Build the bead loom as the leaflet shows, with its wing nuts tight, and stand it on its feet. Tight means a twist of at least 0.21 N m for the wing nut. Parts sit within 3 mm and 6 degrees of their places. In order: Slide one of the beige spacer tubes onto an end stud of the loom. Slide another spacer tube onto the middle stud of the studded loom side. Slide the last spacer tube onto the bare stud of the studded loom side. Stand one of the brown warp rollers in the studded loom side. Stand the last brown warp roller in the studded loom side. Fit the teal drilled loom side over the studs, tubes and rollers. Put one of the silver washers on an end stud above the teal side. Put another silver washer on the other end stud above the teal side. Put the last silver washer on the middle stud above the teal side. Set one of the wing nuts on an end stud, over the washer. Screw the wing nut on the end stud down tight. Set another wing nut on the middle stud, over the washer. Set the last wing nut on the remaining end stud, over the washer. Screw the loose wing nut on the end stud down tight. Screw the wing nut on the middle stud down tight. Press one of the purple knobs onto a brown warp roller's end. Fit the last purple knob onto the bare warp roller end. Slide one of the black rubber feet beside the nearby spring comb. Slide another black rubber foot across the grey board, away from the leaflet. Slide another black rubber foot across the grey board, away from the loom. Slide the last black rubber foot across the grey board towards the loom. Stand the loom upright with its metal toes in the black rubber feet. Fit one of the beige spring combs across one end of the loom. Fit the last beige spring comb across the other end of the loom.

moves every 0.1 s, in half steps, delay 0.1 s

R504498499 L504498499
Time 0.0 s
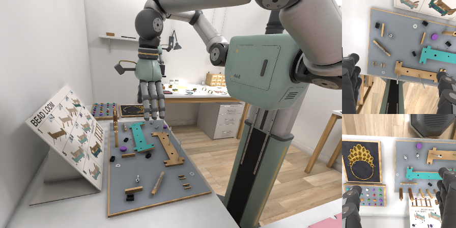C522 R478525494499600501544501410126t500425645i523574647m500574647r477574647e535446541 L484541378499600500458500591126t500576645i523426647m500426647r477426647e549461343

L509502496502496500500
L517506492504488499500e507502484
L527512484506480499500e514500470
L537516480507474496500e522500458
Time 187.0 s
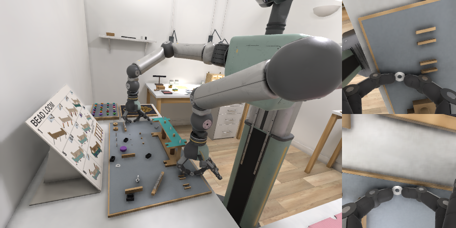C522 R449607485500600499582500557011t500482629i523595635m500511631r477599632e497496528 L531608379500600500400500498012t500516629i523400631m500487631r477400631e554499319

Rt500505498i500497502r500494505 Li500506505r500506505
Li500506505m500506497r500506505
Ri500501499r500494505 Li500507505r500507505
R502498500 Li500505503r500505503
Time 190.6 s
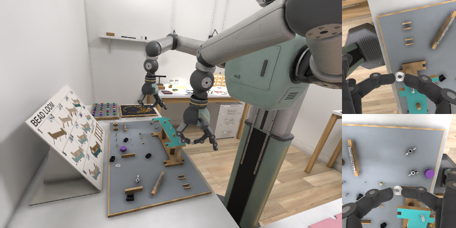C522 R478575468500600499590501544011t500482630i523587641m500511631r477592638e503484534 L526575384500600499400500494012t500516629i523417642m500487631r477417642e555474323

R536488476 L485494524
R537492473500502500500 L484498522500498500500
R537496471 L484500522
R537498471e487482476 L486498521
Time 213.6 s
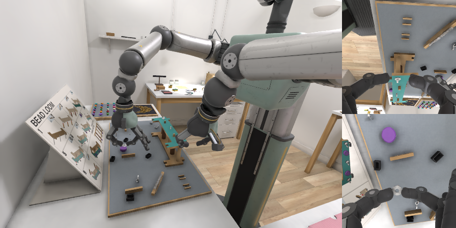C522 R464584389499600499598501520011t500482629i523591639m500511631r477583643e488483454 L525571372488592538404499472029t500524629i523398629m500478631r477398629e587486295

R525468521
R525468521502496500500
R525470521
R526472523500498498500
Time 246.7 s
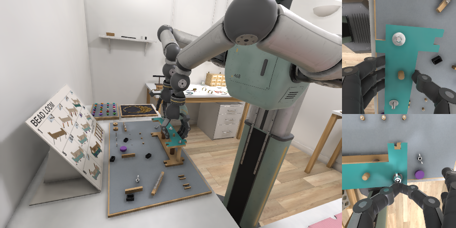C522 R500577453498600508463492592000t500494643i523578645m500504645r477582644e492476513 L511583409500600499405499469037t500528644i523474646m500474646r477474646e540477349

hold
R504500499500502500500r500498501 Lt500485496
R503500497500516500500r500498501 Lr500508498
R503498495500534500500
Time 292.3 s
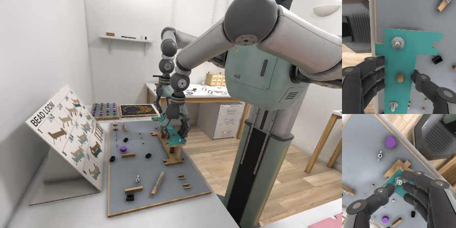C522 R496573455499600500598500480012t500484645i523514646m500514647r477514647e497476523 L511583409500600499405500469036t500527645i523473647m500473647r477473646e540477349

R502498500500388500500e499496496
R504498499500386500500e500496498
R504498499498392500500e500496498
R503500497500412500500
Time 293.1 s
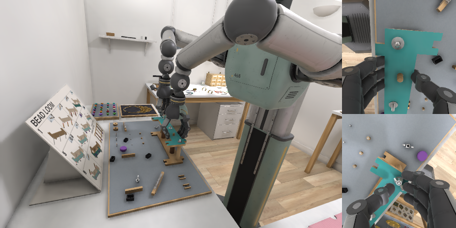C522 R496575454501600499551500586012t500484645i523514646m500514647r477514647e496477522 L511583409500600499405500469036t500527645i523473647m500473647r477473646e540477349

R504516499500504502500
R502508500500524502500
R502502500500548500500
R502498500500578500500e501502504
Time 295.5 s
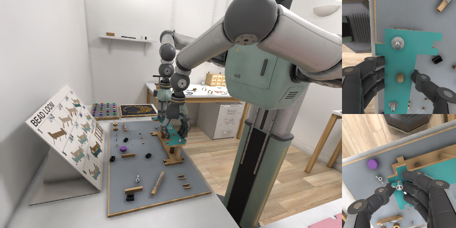C522 R498578455500600501491501400013t500484645i523514646m500515647r477514647e496481523 L511583409500600499405500469036t500527645i523473647m500473647r477473646e540477349

R504498499500604500500e500502498
R502498500500600500500e500504500
R502500500500582500500
R504498499500560500500t500502499
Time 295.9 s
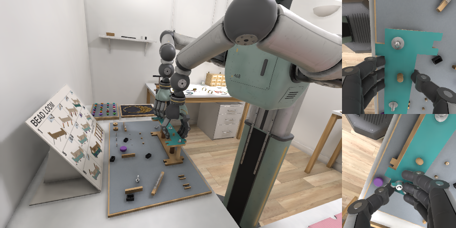C522 R498578455501600501426501433012t500484645i523514646m500514647r477514647e496482523 L511583409500600499405500469036t500527645i523473647m500473647r477473646e540477349

R504498499500532500500
R502500500500510500500
hold
Rm500499499
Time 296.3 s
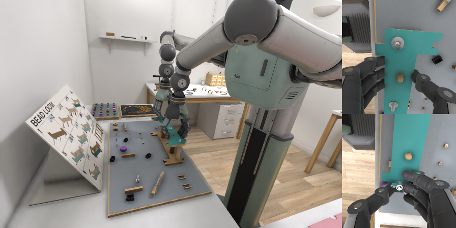C522 R498578455501600500414501450012t500485645i523514646m500514647r477514647e496482523 L511583409500600499405500469036t500527645i523473647m500473647r477473646e540477349

hold
R502496500500488500500
R502492500500474500500
R502486500500468500500t500499500
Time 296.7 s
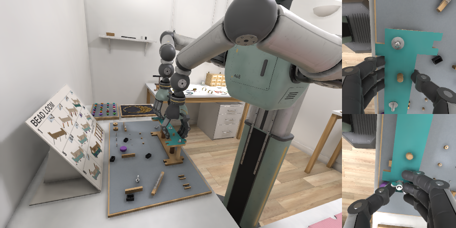C522 R498578455501600500417501444011t500485645i523514646m500514646r477514646e496482523 L511583409500600499405500469036t500527645i523473647m500473647r477473646e540477349

R504480499500464500500m500499500
R504476501500452500500m500500501
R504478501500436502500e504484499
R504486499500416502500e501484496
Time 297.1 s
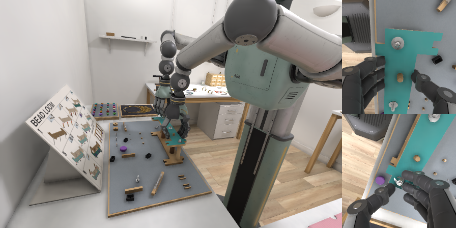C522 R498574455500600500445500416011t500484645i523514646m500514647r477514646e497480524 L511583409500600499405500469036t500527645i523473647m500473647r477473646e540477349

R502494498500398500500e499492494
R502498498500390500500e499496496
R502498500500388500500e499498496
R504498499500388500500e499498496
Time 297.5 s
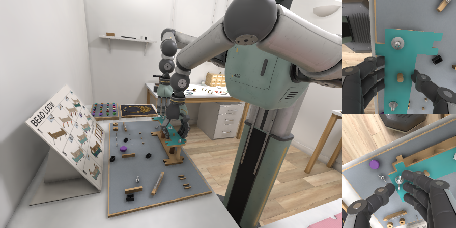C522 R497573456500600500522500402012t500484645i523514646m500514647r477514646e497478524 L511583409500600499405500469036t500527645i523473647m500473647r477473646e540477349

R503498497500388500500e499496496
R502498498500388500500e499496496
R502498498500388502500e498498498
R502498500500388502500e498498498
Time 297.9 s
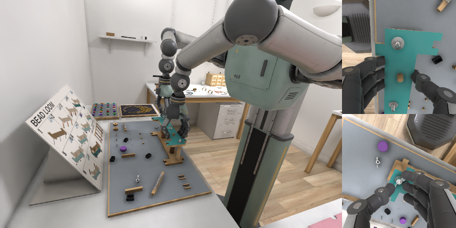C522 R497573455500600500581500442012t500484645i523514646m500514647r477514646e497478523 L511583409500600499405500469036t500527645i523473647m500473647r477473646e541478349

R504498499500388500500e500496498
R502498500500388500500e500496498
R502500500500388500500e500496498
R502500500500390500500e500496498
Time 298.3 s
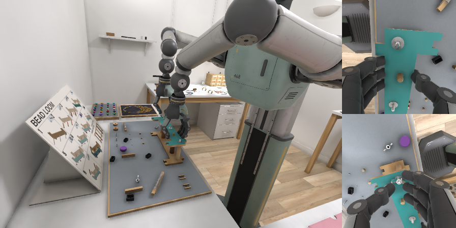C522 R496573455500600499595500533012t500484645i523514646m500514647r477514646e497477523 L511583409500600499405500469036t500527645i523473647m500473647r477473646e540477349

R504498499500392500500e500498498
R504500499500412500500e498500498
R504506499500438500500e498502498
R502512498498466500500e497504497
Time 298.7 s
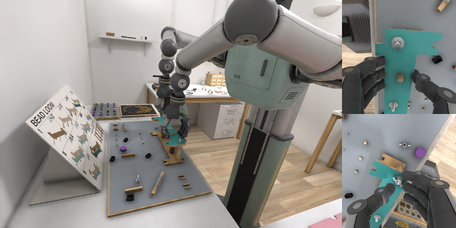C522 R496574455501600499555500583012t500484645i523514646m500514647r477514646e497476523 L511583409500600499405500469036t500527645i523473647m500473647r477473646e540478349

R502518498e495508495
R502520500e495510495
R502518502500504502500e495512495
R502508500500522502500
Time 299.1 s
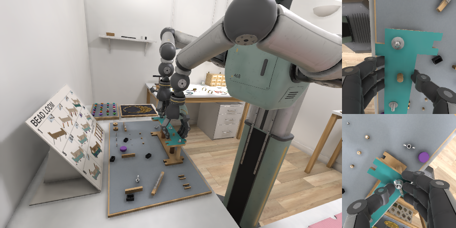C522 R496578454501600499551501586012t500484645i523514646m500514647r477514646e496478522 L511583409500600499405500469036t500527645i523473647m500473647r477473646e540477349

R504500499500546500500
R504498499500572500500
R502500500500592500500e500504498
R502500500500600500500e500500498
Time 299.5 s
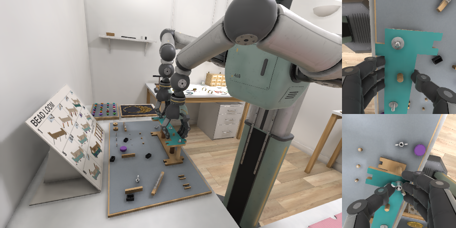C522 R496578455500600499581501559012t500484645i523514646m500514647r477514646e496479522 L511583409500600499405500469036t500527645i523473647m500473647r477473646e540477349

R502498500502604500500
R502498500502604500500
R502500500500600500500
R502498500500582500500e500502502
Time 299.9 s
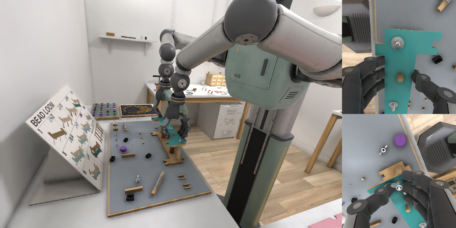C522 R496578455499600500597501477012t500484645i523514646m500514647r477514646e496481523 L511583409500600500405500469037t500527645i523473647m500473647r477473646e540477349

R504498499500560500500e500498500
R502498500500532500500
R502500500500510500500
hold
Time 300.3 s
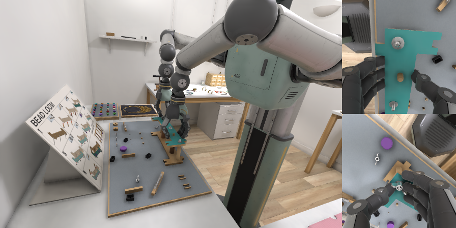C522 R497578455500600500587500451012t500484645i523514646m500514647r477514646e496480523 L511583409500600500405500469037t500527645i523473647m500473647r477473646e540477349

hold
hold
hold
hold
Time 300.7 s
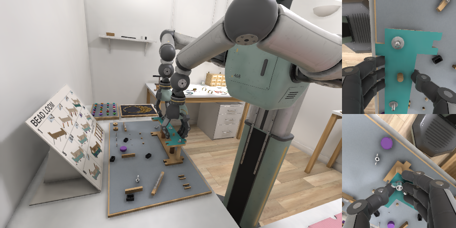C522 R497578455499600500587500451012t500484645i523514646m500514647r477514646e496480523 L511583409500600500405500469037t500528645i523473647m500473647r477473646e540477349

hold
hold
hold
hold
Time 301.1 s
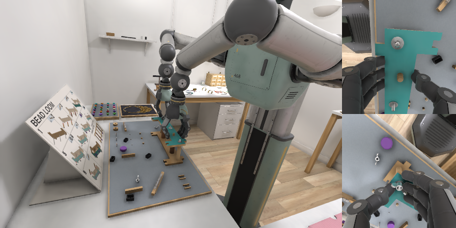C522 R497579455499600500587500451012t500484645i523514646m500514647r477514646e496480523 L511583409500600499405500469037t500527645i523473647m500473647r477473646e540477349

hold
hold
hold
hold
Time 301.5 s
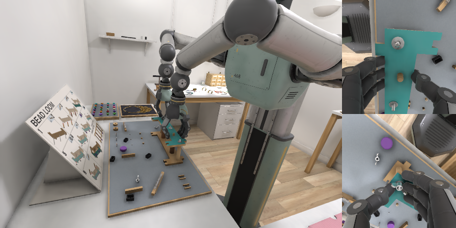C522 R497578455499600500587500451012t500484645i523514646m500514647r477514646e496480523 L511583409500600500405500469037t500527645i523473647m500473647r477473646e540477349

hold
hold
R504498499500506500500
R504498499500540500500
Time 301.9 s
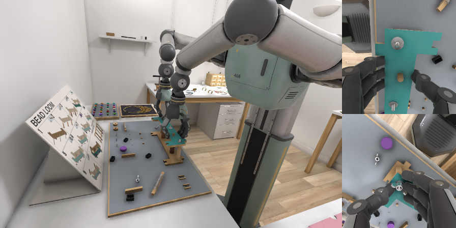C522 R497578455499600500587500450012t500484645i523514646m500514647r477514646e496480523 L511583409500600500405500469037t500528645i523473647m500473647r477473646e540477349

R502498500500574500500
R502498500500588500500e500500498
R502498500502592500500
R502498500502594500500
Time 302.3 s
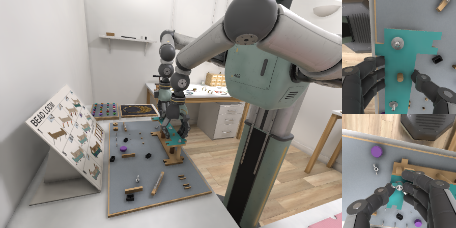C522 R497578456500600501542501409012t500484645i523514646m500514647r477514646e496481523 L511583409500600500405500469037t500528645i523473647m500473647r477473646e540477349

R502500500500588500500
R502500500500554500500
hold
hold
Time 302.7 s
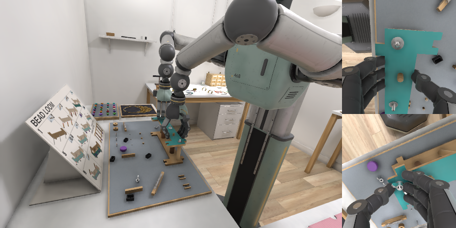C522 R497578455500600501501501400012t500484645i523514646m500514647r477514646e496482523 L511583409500600500405500469037t500528645i523473647m500473647r477473646e540477349

R504498499500500502500
hold
R502498500500500500500
hold
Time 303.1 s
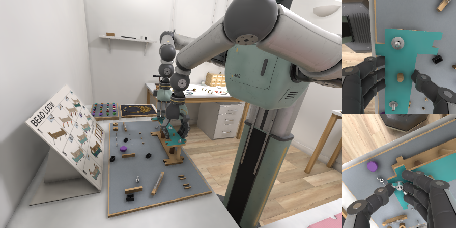C522 R497578455500600501501501400013t500484645i523514646m500514647r477514646e496482523 L511583409500600500405500469037t500528645i523473647m500473647r477473646e540477349

hold
hold
hold
hold
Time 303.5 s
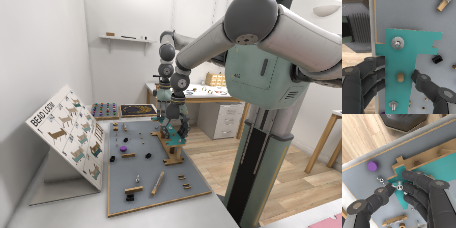C522 R497578455500600501500501400013t500484645i523514646m500515647r477514646e496482523 L511583409500600500405500469037t500528645i523473647m500473647r477473646e540477349

hold
hold
hold
hold
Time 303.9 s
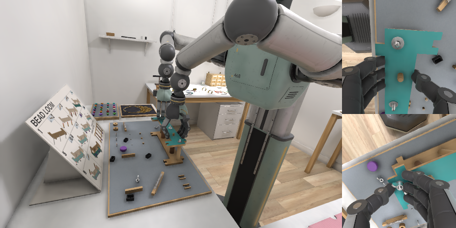C522 R497578455500600501501501400013t500484645i523514646m500515647r477514646e496482523 L511583409500600500405500469037t500528645i523473647m500473647r477473646e540477349

hold
hold
hold
hold
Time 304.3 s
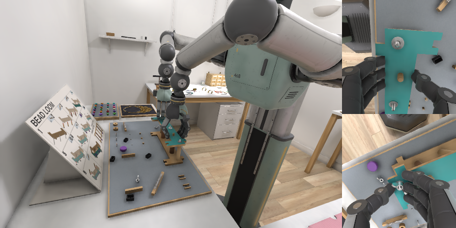C522 R497578455500600501501501400013t500484645i523514646m500515647r477514646e496482523 L511583409500600500405500469037t500528645i523473647m500473647r477473646e540477349

R504500499500506500500
R504500499500538500500e500496498
R504498499500574500500e500498498
R502498500500590500500e502502498
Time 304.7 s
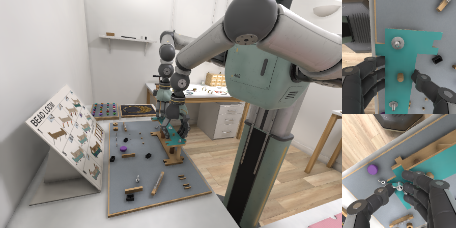C522 R498578455500600500473501404013t500484645i523514646m500514647r477514646e496482523 L511583409500600500405500469037t500528645i523473647m500473647r477473646e540477349

R502500500502592500500
R502498500502594500500
R502498500500588500500
R502500500500554502500
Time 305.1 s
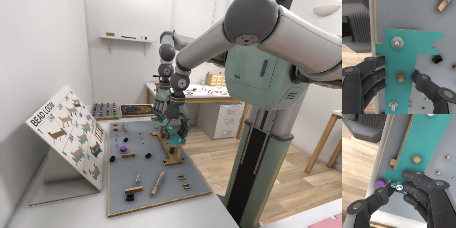C522 R498578455501600500418501442012t500484645i523514646m500514647r477514646e496483523 L511583409500600500405500469037t500528645i523473647m500473647r477473646e541478349

R504500499500520500500
R504498499500504500500
hold
hold
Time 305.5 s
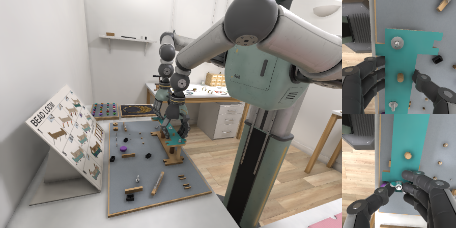C522 R498578455501600500413501450012t500484645i523514646m500514647r477514646e496483524 L511583409500600500405500469037t500528645i523473647m500473647r477473646e541478349

hold
hold
hold
hold
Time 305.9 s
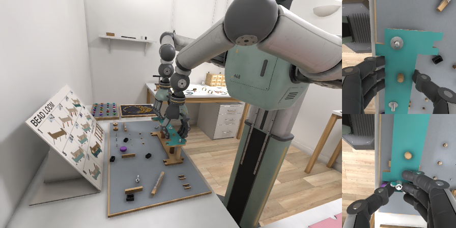C522 R498578455501600500413501450012t500484645i523514646m500514647r477514646e496483524 L511583409500600500405500469037t500528645i523473647m500473647r477473646e541478349

hold
hold
hold
hold
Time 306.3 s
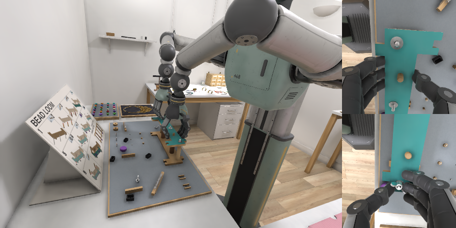C522 R498578455501600500413501450012t500484645i523514646m500514647r477514646e496483523 L511583409500600500405500469037t500528645i523473647m500473647r477473646e541478349

hold
hold
R502498500500486500500
R502494500500474500500e499492496
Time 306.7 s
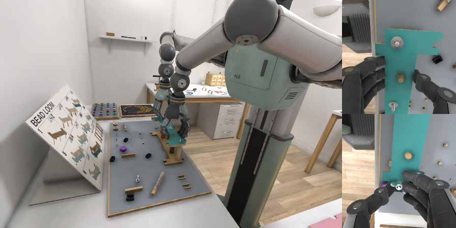C522 R498578455501600500414501449012t500484645i523514646m500514647r477514646e496483523 L511583409500600500405500469037t500528645i523473647m500473647r477473646e541478349

R502486500500468500500e502486498
R504480499500464500500e502484500
R504476499500452500500e503474497
R503478497500436502500e505472495
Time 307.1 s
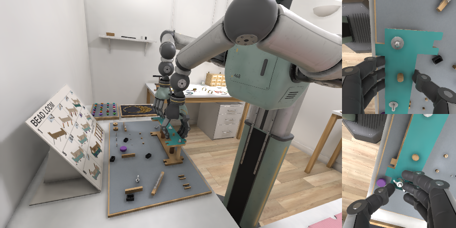C522 R498575455501600501435501424012t500484645i523514646m500514647r477514646e497479523 L511583409500600500405500469037t500528645i523473647m500473647r477473646e540477349

R504486499500416502500e503484497
R504494501500398500500e502494500
R502498500500392500500e500494498
R502500500500388500500e499498496
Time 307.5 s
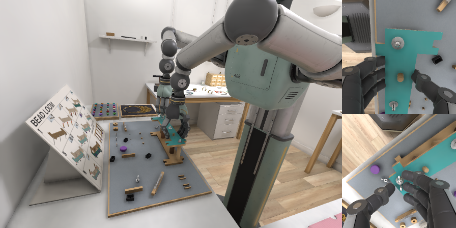C522 R497573456500600501500501400012t500484645i523514646m500514647r477514646e497476523 L511583409500600500405500469037t500528645i523473647m500474647r477474646e541477349

R502498498500388500500e499498496
R502498498500388500500e499496496
R504498499500388500500e499496496
R504498499500388500500e500496498
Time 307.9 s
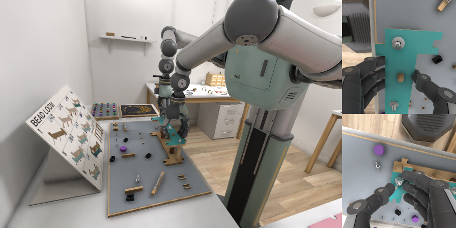C522 R497573455500600500575500433012t500484645i523514646m500514647r477514646e497476523 L511583409500600500405500469037t500528645i523473647m500474647r477474646e541478349

R502498500500386500500e500496498
R502498500500386500500e500496498
R502498500500388500500e498496498
R504498499498388500500e498496498
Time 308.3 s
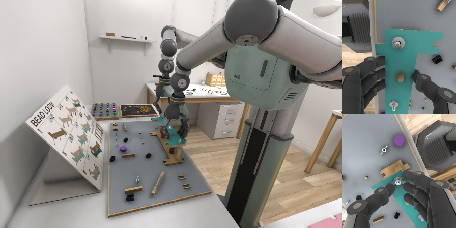C522 R496573455500600500600500501012t500484645i523514646m500514647r477514646e498475523 L511583409500600500405500469037t500528645i523473647m500474647r477474646e541478349

R504498499498388500500e500496498
R504498499500390502500e500496498
R504500499500410502500e500504498
R502502500500438500500e498510500
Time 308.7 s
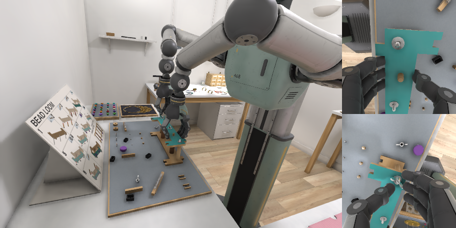C522 R496573455500600499568501574012t500484645i523514646m500514647r477514646e497474522 L511583409500600500405500469037t500528645i523473647m500474647r477474646e541477349

R502512500500468500500
R502518500
R502520500
R502516500500504500500
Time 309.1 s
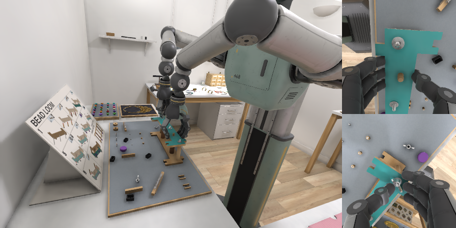C522 R496577455500600499551500586012t500484645i523514646m500514647r477514646e497476522 L511583409500600500405500469037t500528645i523473647m500474647r477474646e541478349

R502508500500522500500
R504504501500544500500
R504500499500572500500
R504500499500592500500e498502498
